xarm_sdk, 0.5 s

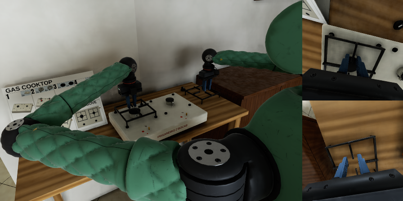R 804 -279 872, -1 0 -100, -18 98 0, 30. L 726 236 915, 0 0 -100, 16 -99 0, 22. Camera -139 432 1408, 83 -29 -47, -35 -93 -5
right.set_servo_cartesian([804.1, -278.6, 872.1, -179.9, -0.3, -169.5])
right.set_gripper_position(229)
left.set_servo_cartesian([725.9, 235.9, 915.3, 180.0, 0.0, 8.9])
left.set_gripper_position(166)

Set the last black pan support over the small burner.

right.set_servo_cartesian([804.1, -278.4, 845.4, -179.9, -0.4, -169.5])
left.set_servo_cartesian([725.8, 236.0, 915.2, 180.0, 0.1, 8.9])
